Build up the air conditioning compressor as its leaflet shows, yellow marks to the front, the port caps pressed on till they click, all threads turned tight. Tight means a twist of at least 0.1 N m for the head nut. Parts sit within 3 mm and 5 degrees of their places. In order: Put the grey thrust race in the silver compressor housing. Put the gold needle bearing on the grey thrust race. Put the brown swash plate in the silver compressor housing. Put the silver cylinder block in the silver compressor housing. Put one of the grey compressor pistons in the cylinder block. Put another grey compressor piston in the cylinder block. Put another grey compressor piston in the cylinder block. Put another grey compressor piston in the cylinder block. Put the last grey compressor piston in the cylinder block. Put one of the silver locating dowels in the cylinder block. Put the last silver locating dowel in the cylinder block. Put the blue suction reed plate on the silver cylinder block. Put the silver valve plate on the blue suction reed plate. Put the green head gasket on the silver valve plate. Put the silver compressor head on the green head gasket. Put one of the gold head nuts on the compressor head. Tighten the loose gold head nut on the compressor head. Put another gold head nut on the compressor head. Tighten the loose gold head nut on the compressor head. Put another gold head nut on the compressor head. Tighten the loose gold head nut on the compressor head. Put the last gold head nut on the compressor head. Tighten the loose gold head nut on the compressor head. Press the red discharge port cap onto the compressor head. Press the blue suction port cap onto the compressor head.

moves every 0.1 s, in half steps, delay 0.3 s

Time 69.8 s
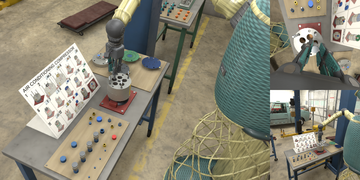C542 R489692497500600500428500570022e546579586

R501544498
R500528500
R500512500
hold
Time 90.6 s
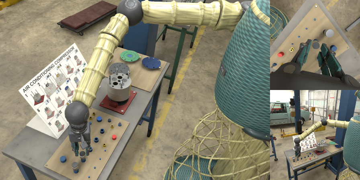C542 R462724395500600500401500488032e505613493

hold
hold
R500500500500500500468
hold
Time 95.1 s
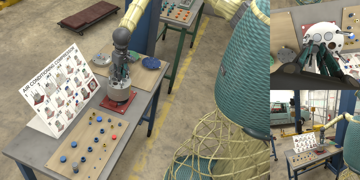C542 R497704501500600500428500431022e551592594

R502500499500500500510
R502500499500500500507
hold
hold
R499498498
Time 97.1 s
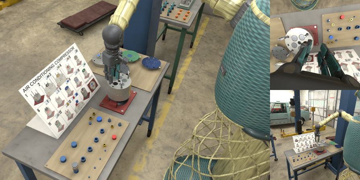C542 R486688475501600501428501430029e534584574

R456542383498498501500e444542393
R454544386e449544389
R455544388499498502500e457542389
R457544387e463546386
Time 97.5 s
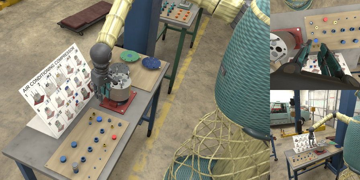C542 R477696449500600501429501430029e518589550

R457542387499498502500
R455540386
R456542385
R458538389501498504500
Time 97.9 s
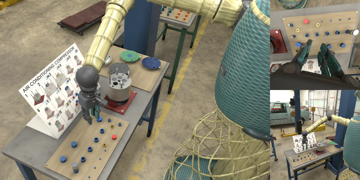C542 R467705424501600500430501429029e508598525

R461530403
R468522422499498502500
R477516446
R484508471
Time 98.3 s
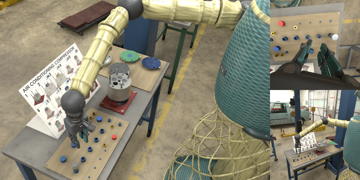C542 R457714399501600501431501428029e505609498

R491504488
hold
hold
hold
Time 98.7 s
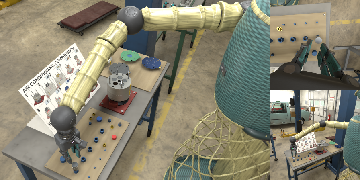C542 R452717386501600500432501427029e505616483

hold
R507506494500500500503
R513514488
R518526483
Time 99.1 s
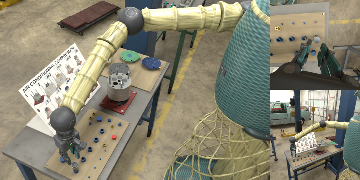C542 R452718385500600500432500427029e505616483

R520532480
R515528486
R507520494
R502510499
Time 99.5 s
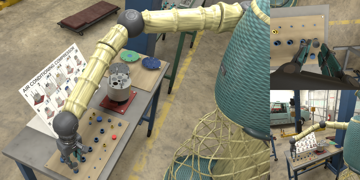C542 R455722382500600500432500427032e506618481

hold
hold
R500500500501500502468
hold
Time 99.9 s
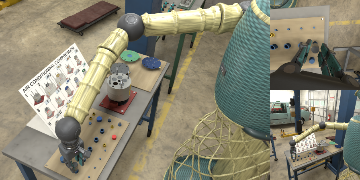C542 R456726381500600500432500427032e506621479

hold
hold
hold
hold
R500484500
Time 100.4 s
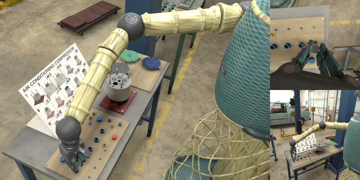C542 R456726381500600500432500427023e506620479

R501464504
R506446521
R515434541499496498500
R524432572499490498500
R533436597499484498500
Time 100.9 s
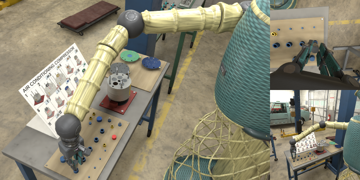C542 R456720382499600500432500427023e506618480

R537444612499478498500
R538452616501474498500
R538458616501474498500
R540462618501474498500
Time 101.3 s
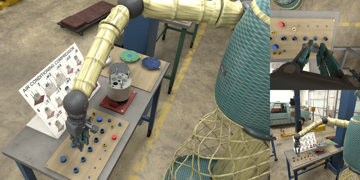C542 R463705402499600499441499419022e505602506

R541468620501474498500
R539470622501472498500
R539474620501472498500
R539476622504474499500
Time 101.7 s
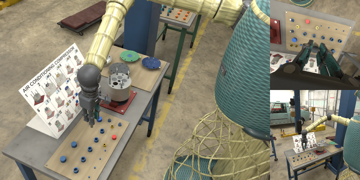C542 R472697428499600499458499409022e511593532

R541480621504474499500
R541480621501474498500e566488615
R540486624501474498500e572496613
R539488620502474499500e573500602
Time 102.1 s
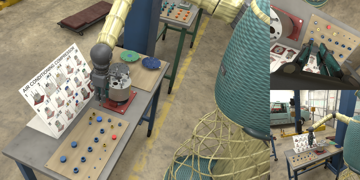C542 R479692451499600500475500403022e519589551

R535492605502476499500
R529496583502482499500
R520498557502488499500
R511500532501492498500
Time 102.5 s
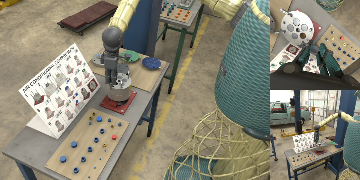C542 R488689477499600499494499400022e534587576

R506500515
hold
hold
hold
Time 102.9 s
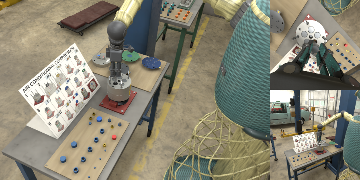C542 R492688489500600500503500400022e544587587

R500508500
R498516501
R498518499
R499520498
R501528498
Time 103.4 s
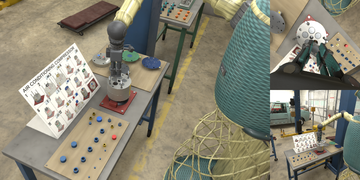C542 R492689489500600500503500400022e544587587

R501536498501500502500
R500542500
R500542500
R502532499e496522501
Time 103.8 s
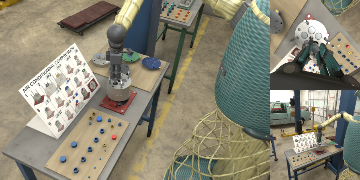C542 R492695489500600500503500400022e542590586

R500518500
R500508500
hold
hold
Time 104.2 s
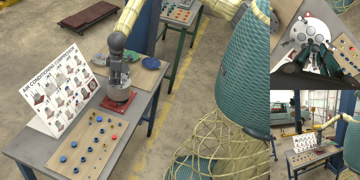C542 R492703489500600500503500400022e541594585

hold
R502500499500500500510
R502500499500500500507
hold
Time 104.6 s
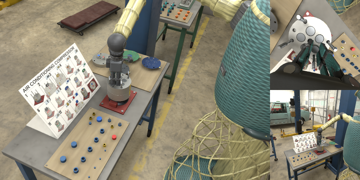C542 R491704489500600500503500400022e541595585

hold
hold
hold
hold
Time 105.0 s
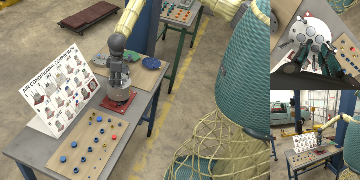C542 R492704489500600500503500400032e541595585

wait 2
R499482498
R499464498500504500500
R500444494500522500500
R500432485499544498500
